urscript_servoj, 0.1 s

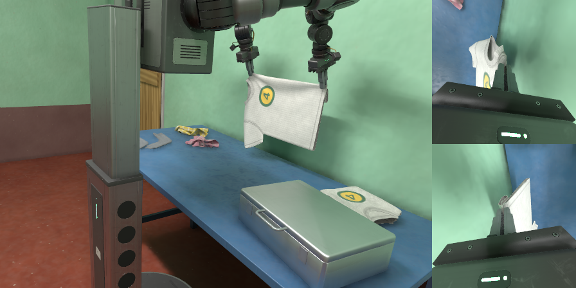R joints 106 24 -110 84 -67 -3 62, 675 -216 417, 37 -1 -93, -93 4 -37, 4. L joints 103 25 -105 78 -69 -4 52, 693 225 418, 37 -1 -93, 93 -3 37, 4. Torso joints 930. Base. Camera -501 -994 541, 61 74 -29, 78 -61 8
servoj([1.8502, 0.4198, -1.9271, 1.4651, -1.1715, -0.0562, 1.0900]) # right
rq_move(246) # right
servoj([1.7952, 0.4343, -1.8392, 1.3650, -1.2021, -0.0663, 0.9028]) # left
rq_move(247) # left
set_torso([0.930])
set_base([0.000, 0.000, 0.0000])

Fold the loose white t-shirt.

servoj([1.8339, 0.4011, -1.9355, 1.4024, -1.1475, -0.0637, 1.0495]) # right
rq_move(244) # right
servoj([1.7808, 0.4075, -1.8476, 1.2953, -1.1765, -0.0688, 0.8619]) # left
rq_move(243) # left
set_base([0.000, 0.000, 0.0005])
